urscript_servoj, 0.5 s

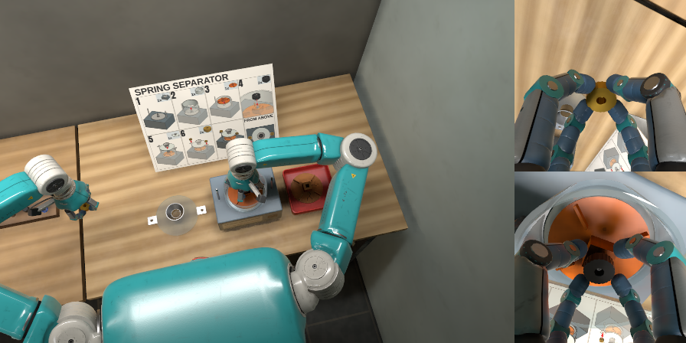R joints 81 53 -58 124 -84 99 -159, 361 -159 130, 0 0 -100, 39 92 0, 35, tips 0 -24 123, 24 0 123, 0 24 123, -24 0 123. L joints 124 81 -105 122 -63 79 126, 374 273 200, 0 0 -100, 37 93 0, 20, tips 0 16 122, 15 0 122, 0 -17 122, -18 0 122. Torso joints 358. Base. Camera -77 -110 1246, 39 -8 -92, -21 -98 -1
servoj([1.4198, 0.9292, -1.0182, 2.1674, -1.4587, 1.7218, -2.7737]) # right
rq_move(185) # right
set_thumb([0.000, -0.024, 0.123]) # right
set_index([0.024, 0.000, 0.123]) # right
set_middle([0.000, 0.024, 0.123]) # right
set_ring([-0.024, 0.000, 0.123]) # right
servoj([2.1633, 1.4081, -1.8259, 2.1374, -1.0978, 1.3807, 2.2072]) # left
rq_move(214) # left
set_thumb([0.000, 0.016, 0.122]) # left
set_index([0.015, 0.000, 0.122]) # left
set_middle([0.000, -0.017, 0.122]) # left
set_ring([-0.018, 0.000, 0.122]) # left
set_torso([0.358])
set_base([0.000, 0.000, 0.0000])

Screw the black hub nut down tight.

servoj([1.4194, 0.9315, -1.0169, 2.1669, -1.4572, 1.7224, -2.7761]) # right
rq_move(207) # right
set_thumb([0.000, -0.019, 0.123]) # right
set_index([0.014, 0.000, 0.123]) # right
set_middle([0.000, 0.018, 0.123]) # right
set_ring([-0.019, 0.000, 0.123]) # right
rq_move(244) # left
set_thumb([0.000, 0.000, 0.113]) # left
set_index([-0.005, -0.004, 0.109]) # left
set_middle([0.002, 0.006, 0.108]) # left
set_ring([0.003, -0.004, 0.111]) # left
